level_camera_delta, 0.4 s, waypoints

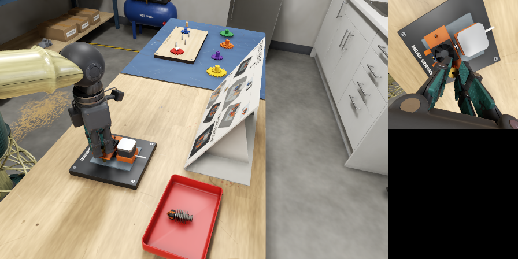R -203 486 473, 1 100 1, 57 0 -82, 17. Camera 573, 5 65 76, 100 -8 0

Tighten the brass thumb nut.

R500499500500528500483
